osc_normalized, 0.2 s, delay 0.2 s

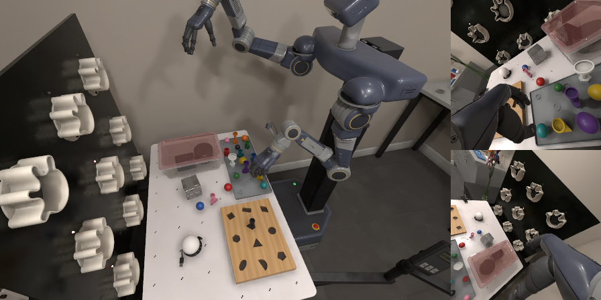R 552 -151 571, 0 0 -100, 85 52 0, 96, tips 15 -12 123, 21 106 124, 4 106 125, -13 107 122, -28 104 102. L 367 159 120, 0 0 -100, -95 -30 0, 39, tips 15 -20 124, 24 -74 126, 7 -74 125, -10 -40 66, -21 -39 59. Base. Camera 605 750 881, -10 -70 -70, -99 17 -3

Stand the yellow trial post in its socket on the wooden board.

[0.000, 0.000, 0.000, 0.000, 0.000, 0.000, -1.00, 0.000, 0.000, 0.000, 0.000, 0.000, 0.000, 0.000, 0.000, 0.000, 0.000, 0.000, 0.000, 0.000, 0.000, 0.000, -0.034, -0.074, -0.061, 0.003, -0.003, 0.017, 0.19, 0.000, 0.000, 0.000, 0.000, 0.000, 0.000, 0.000, 0.000, 0.000, 0.000, 0.000, 0.000, 0.000, 0.000, 0.000, 0.000, 0.000, 0.000]
